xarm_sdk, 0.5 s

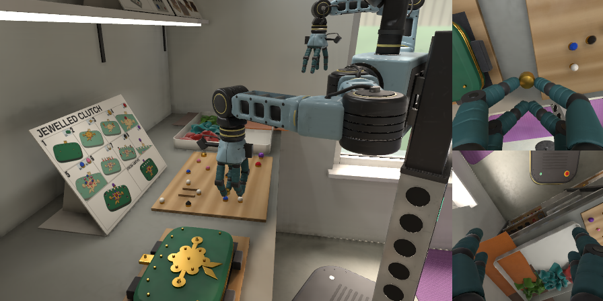R 365 -248 327, 0 0 -100, 0 100 0, 112, tips 19 -66 131, 19 66 131, -19 66 131, -19 -66 131. L 248 449 104, -3 -1 -100, 29 -96 0, 17, tips 18 15 131, 19 -18 131, -19 -4 131, -19 7 131. Base. Camera -167 1001 476, 58 -73 -36, -78 -62 0
right.set_servo_cartesian([364.8, -247.8, 327.1, 179.9, -0.1, -180.0])
right.set_gripper_position(850)
right.move_thumb(18.6, -65.8, 131.2)
right.move_index(18.6, 65.7, 131.2)
right.move_middle(-18.6, 65.7, 131.2)
right.move_ring(-18.6, -65.7, 131.2)
left.set_servo_cartesian([247.7, 449.5, 104.2, 179.8, 1.7, 16.7])
left.set_gripper_position(129)
left.move_thumb(18.5, 15.5, 130.9)
left.move_index(18.6, -17.7, 130.7)
left.move_middle(-18.6, -4.5, 130.9)
left.move_ring(-18.6, 7.4, 130.7)
base.move(0.0, 0.0, 0.0)

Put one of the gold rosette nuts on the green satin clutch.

right.set_servo_cartesian([364.8, -247.9, 327.1, 179.9, -0.1, -180.0])
left.set_servo_cartesian([245.2, 480.8, 112.5, 180.1, 1.5, 40.9])
left.set_gripper_position(19)
left.move_thumb(18.5, 11.0, 129.6)
left.move_index(18.6, -10.9, 128.7)
left.move_middle(-18.6, 4.2, 127.0)
left.move_ring(-18.6, -0.1, 127.4)
base.move(-0.1, 0.1, 0.0)
